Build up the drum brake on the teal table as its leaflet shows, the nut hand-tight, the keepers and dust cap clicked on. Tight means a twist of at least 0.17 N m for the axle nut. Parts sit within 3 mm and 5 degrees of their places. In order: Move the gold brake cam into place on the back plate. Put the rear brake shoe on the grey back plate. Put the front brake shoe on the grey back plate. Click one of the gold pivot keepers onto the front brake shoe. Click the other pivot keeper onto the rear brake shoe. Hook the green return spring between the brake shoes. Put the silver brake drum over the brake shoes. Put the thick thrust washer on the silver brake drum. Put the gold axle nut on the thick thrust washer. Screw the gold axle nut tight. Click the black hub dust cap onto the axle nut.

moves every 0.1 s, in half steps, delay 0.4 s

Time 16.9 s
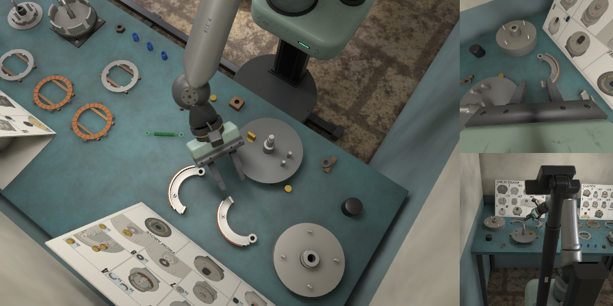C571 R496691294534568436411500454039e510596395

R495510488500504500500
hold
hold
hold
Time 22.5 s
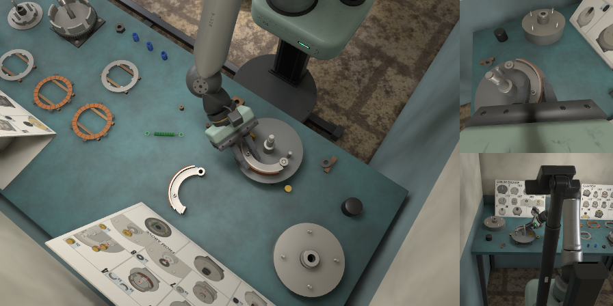C571 R509697311547567442422500437024e509593401

R500502500499500502511
hold
hold
R500500500500500500500
hold
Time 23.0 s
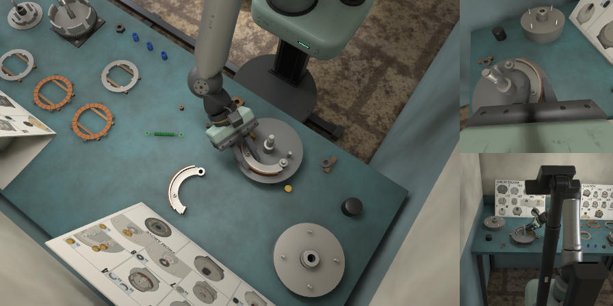C571 R509699311546567441421500439024e508593401

hold
R500484500
R496466498500502500500
R475454491500506500500
R449454482500510500504
R427466475500516500500
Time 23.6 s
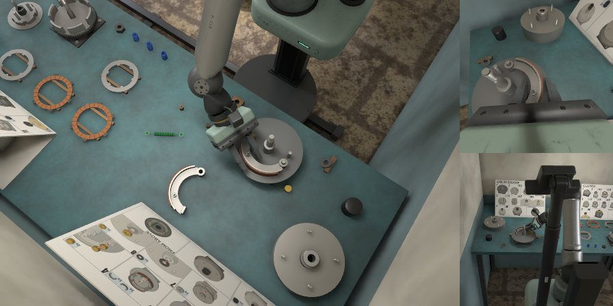C571 R509700311545567441421500439035e508593401

R413478467500520500500
R405490465500522500500
R405498465500522500500
R405506465500522500500
